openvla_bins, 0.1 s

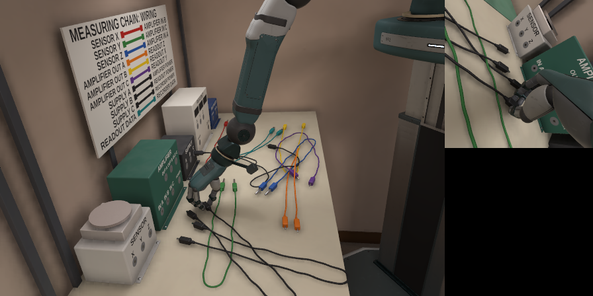R -49 156 945, 0 80 60, -91 25 -33, 8, tips 15 34 124, 23 56 125, 6 58 124. Base. Camera 567, -9 -89 -44

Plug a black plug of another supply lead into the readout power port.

128 128 128 128 128 128 0 128 128 128 128 128 128 128 128 128 128 128 128
